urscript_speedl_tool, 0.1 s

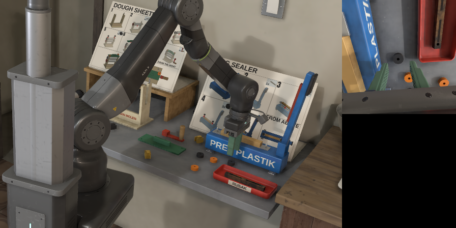R 293 804 1564, -1 100 0, -52 0 -86, 40. Base. Camera 866, 4 40 91, 100 -10 0

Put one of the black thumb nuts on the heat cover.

speedl(in_tool([-0.002, -0.007, 0.036, 0.00, 0.00, 0.00]), a=5)
rq_move(162)
set_base([0.000, 0.000, 0.00])
